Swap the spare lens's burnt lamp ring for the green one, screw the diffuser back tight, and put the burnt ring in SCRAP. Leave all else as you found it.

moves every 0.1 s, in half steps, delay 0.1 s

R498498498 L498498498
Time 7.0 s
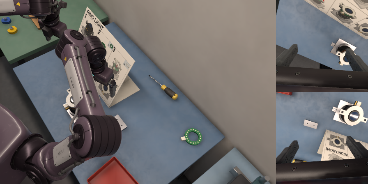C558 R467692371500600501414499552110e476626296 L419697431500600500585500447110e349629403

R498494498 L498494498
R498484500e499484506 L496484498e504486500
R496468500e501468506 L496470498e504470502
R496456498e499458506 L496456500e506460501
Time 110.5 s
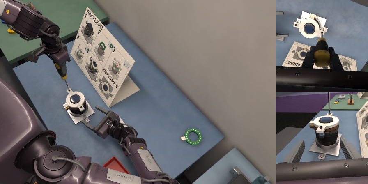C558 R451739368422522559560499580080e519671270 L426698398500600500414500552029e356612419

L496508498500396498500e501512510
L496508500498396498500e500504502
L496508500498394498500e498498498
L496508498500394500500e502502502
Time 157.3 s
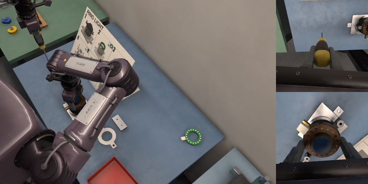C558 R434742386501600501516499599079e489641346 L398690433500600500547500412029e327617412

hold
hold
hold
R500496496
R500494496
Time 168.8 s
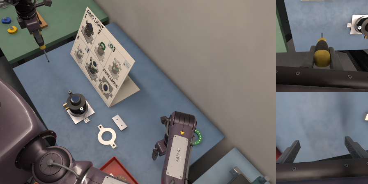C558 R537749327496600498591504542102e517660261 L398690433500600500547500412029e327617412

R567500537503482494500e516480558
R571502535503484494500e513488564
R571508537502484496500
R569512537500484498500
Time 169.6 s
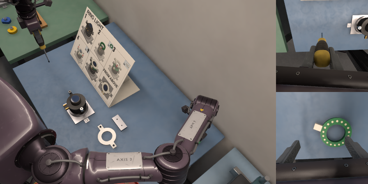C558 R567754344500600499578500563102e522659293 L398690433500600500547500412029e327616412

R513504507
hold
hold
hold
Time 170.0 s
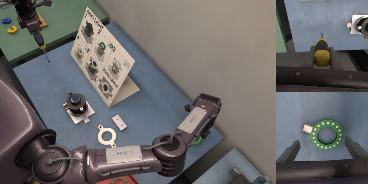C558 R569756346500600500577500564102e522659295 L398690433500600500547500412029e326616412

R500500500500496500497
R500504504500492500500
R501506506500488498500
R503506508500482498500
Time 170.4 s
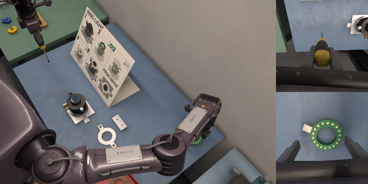C558 R570756347500600500575500566102e521660296 L398690433500600500547500412029e327616412

R503508508500480500500
R503512508500484500500
R502514504500490500500
R500514500
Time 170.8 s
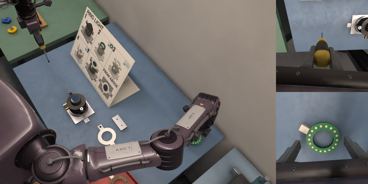C558 R571759349501600500565499576099e521661301 L398690433500600500547500412029e327616412

R498512498
R496508498
R498502498
hold
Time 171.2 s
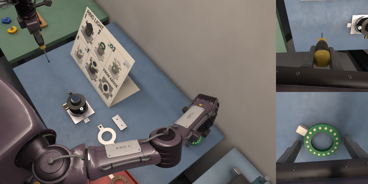C558 R571762349500600500564499577099e520663302 L398690433500600500547500412029e326616412

hold
R496498498500500500493
hold
R496498498500500500493
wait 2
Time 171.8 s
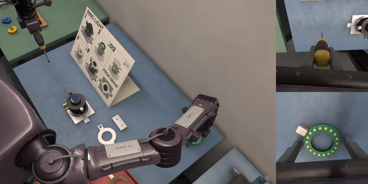C558 R571762349500600500564500577093e520663302 L398690433500600500547500412029e326616412

R498498498500500500493
hold
R496498498500500500493
R496498500
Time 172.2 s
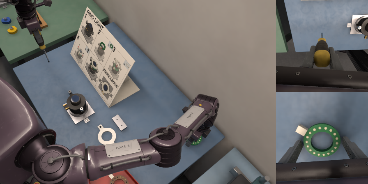C558 R571762349500600500564500577092e520663302 L398690433500600500547500412029e326616412

R498498500500500498493
hold
R496498498500500500493
hold
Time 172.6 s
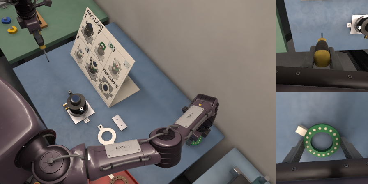C558 R571762349501600500564499577081e520663302 L398690433500600500547500412029e327616412

R498498498500500500493
hold
hold
R496498498
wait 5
R496496498
hold
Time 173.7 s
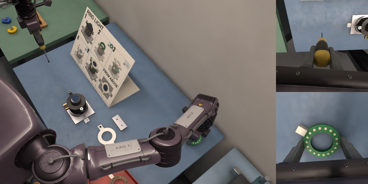C558 R571762349501600500564500577080e520663302 L398690433500600500547500412029e326616412

hold
hold
R496494498
R498488498
R498480496
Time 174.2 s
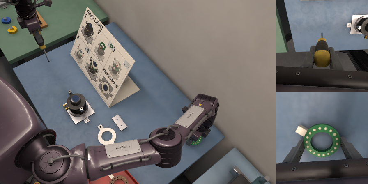C558 R571761349501600500564500577080e520662302 L398690433500600500547500412029e326616412

R494470495
R482454500
R465442506e504460478
R443450508e503460470
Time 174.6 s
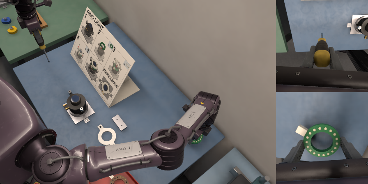C558 R569753349501600500564499577080e521656297 L398690433500600500547500412029e326616412

R427462510
R421468510500498500500
R421470510e498476476
R420470512e497472486
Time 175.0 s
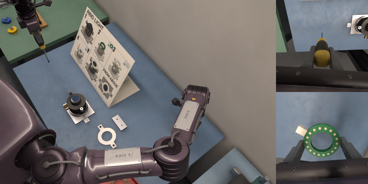C558 R556746351501600500564499577080e522652290 L398690433500600500547500412029e326616412

R420470514
R418472514500498502500
R418476514500496502500
R416480515500494502500e497482512
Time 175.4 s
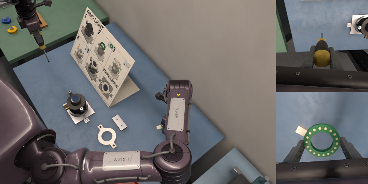C558 R539740354501600500563499578080e521647286 L398690433500600500547500412029e327616412

R412486515500492500500e496476520
R412490515500490500500e496480524
R416492515500490502500e497490526
R416490517500488502500
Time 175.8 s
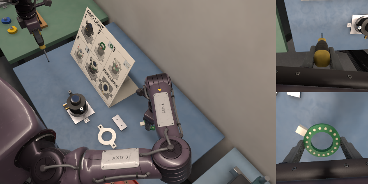C558 R520737358501600500559499581080e521643288 L398690433500600500547500412029e327616412

R414488517500488500500
R414488515500488500500e492480541
R414490511500490500500e487470545
R416490511500490500500
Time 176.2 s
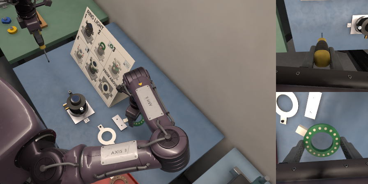C558 R501735362501600500551499586080e520640295 L398690433500600500547500412029e327616412

R418488514500488502500
R418486516500488502500
R418486520502488500500
R416488517502490500500
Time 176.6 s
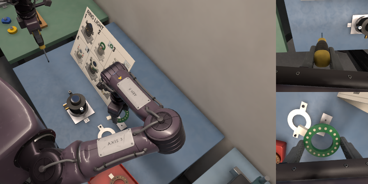C558 R481732366501600500543500590080e516636308 L398690433500600500547500412029e327616412

R414490515500490502500e470478561
R416492519500490502500e459468566
R419494526500490500500e457478570
R424498532500492500500
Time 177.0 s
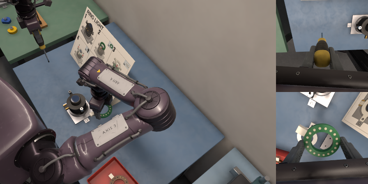C558 R463730370501600500536500593080e507631322 L398690433500600500547500412029e327616412

R428502537500494500500
R426502539502494500500
R426502539502492502500
R430504537
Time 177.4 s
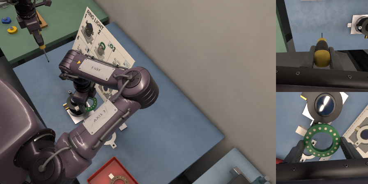C558 R448731378501600500531500595080e500632334 L398691433500600500547500412029e327616412

R438508534500494500500
R455514524
R472518515
R489512505
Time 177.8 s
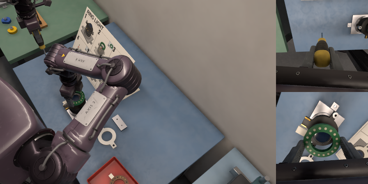C558 R435733386501600499527500596080e489635344 L397690433500600500547500412029e327616412

hold
hold
hold
R498498498
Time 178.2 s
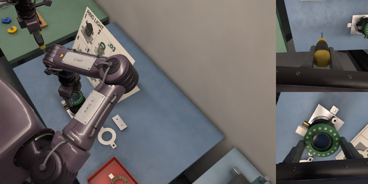C558 R433735387501600500527500596080e488636346 L398690433500600500547500412029e327616412

hold
hold
R505500494
R507502493
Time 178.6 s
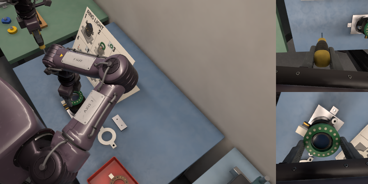C558 R433735387501600500527500596080e488636346 L398691433500600500547500412029e327616412

R505504494
R502506496
R500508496
R500508496
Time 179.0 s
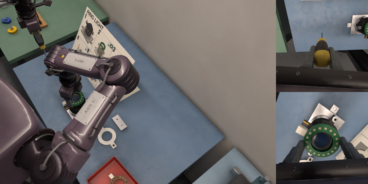C558 R434736386501600500527500596080e488637346 L398690433500600500547500412029e327616412

R501508494
R501508494
R500508496
R500508498
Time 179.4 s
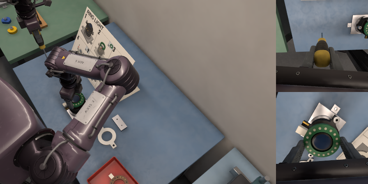C558 R434738386501600500527500596080e488638346 L398690433500600500547500412029e327616412

R500508498
R500506498
hold
hold
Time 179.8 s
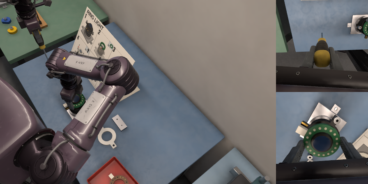C558 R434740386501600500527500596080e488639346 L398690433500600500547500412029e327616412

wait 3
R502500496
R504500496
hold
hold
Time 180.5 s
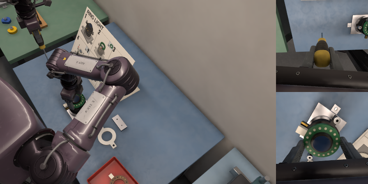C558 R434740386500600500527500596080e489639346 L398690433500600500547500412029e327616412

R502500496
R502504496500502500500
R502506496
R502506496
R504508496
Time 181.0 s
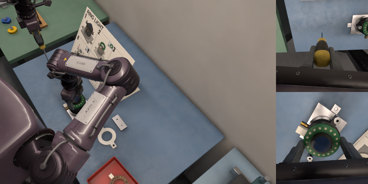C558 R434741386500600500528500596080e489640346 L398690433500600500547500412029e327616412

R504508496
R504506496
R502506496500500498500
hold
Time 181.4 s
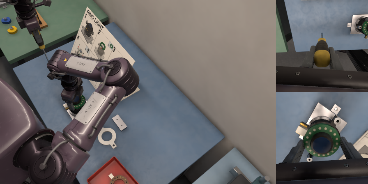C558 R434742386500600500528500596080e489640346 L397690433500600500547500412029e327616412

hold
hold
R502504496
R504502496500500500520
R504500496
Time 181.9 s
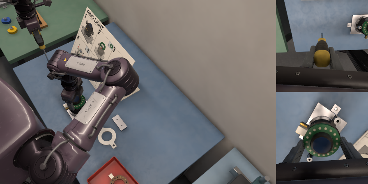C558 R434742386500600500528500596080e489640347 L398691433500600500547500412029e327616412

hold
hold
hold
hold
